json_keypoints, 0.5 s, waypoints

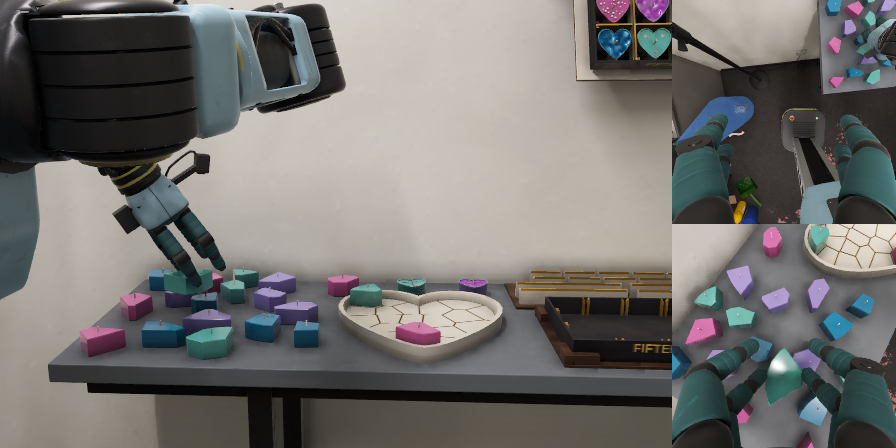R 532 -95 935, 31 -39 -86, -79 -62 0, 49, tips 19 -33 131, 19 33 131, -19 27 131, -19 -26 131. L 323 202 1214, 20 0 -98, 0 -100 0, 112, tips 19 66 131, 19 -66 131, -19 -66 131, -19 66 131. Base. Camera -357 -456 1197, 96 18 -22, 19 -98 -1
{"right": {"points": [494.4, -47.8, 1039.2, 558.9, -73.8, 935.4, 504.3, -116.6, 935.4], "thumb": [18.6, -33.0, 130.8], "index": [18.6, 32.5, 130.8], "middle": [-18.6, 26.5, 131.5], "ring": [-18.6, -26.2, 131.5]}, "left": {"points": [298.8, 202.1, 1331.4, 322.3, 136.1, 1213.8, 322.8, 267.8, 1213.7], "thumb": [18.6, 66.1, 131.0], "index": [18.6, -66.1, 131.0], "middle": [-18.6, -66.1, 131.0], "ring": [-18.6, 66.1, 131.0]}, "base": [0.0, 0.0, 0.000]}

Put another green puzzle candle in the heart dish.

{"right": {"points": [548.3, -188.1, 1047.3, 605.6, -226.9, 943.2, 542.7, -257.0, 943.2], "thumb": [18.6, -33.2, 130.8], "index": [18.6, 32.9, 130.8], "middle": [-18.6, 16.8, 129.4], "ring": [-18.6, -16.5, 129.4]}, "left": {"points": [299.1, 200.8, 1331.5, 322.5, 135.1, 1213.8, 323.1, 266.8, 1214.0]}, "base": [-0.1, 0.0, 0.000]}
